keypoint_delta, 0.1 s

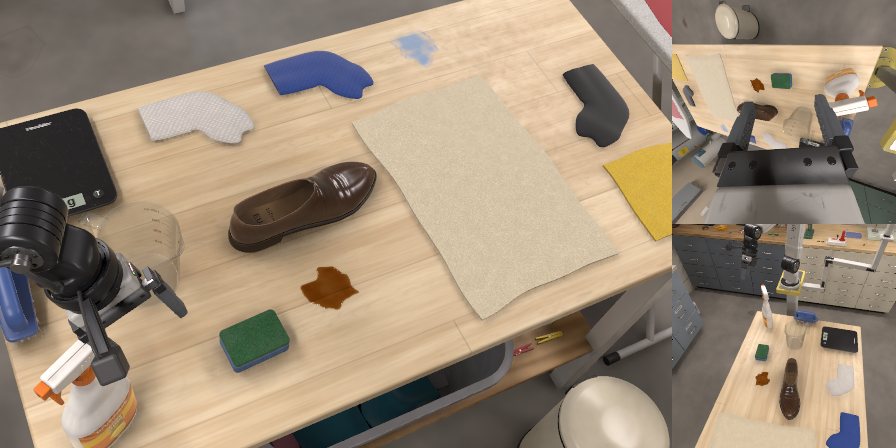R -118 761 337, 42 91 -4, -79 34 -51, 68. Camera 1165, 9 85 53, 99 -10 0

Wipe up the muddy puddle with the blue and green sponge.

R505512503508494489492506537
